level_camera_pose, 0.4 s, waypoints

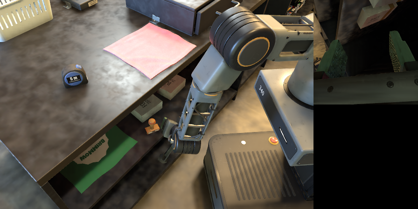R 56 734 538, -12 64 76, -92 -36 15, 67. Camera 1322, -1 75 66, 100 1 0
R514684385488564576408464515067

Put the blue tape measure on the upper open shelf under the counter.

R515668380507576565429458557069
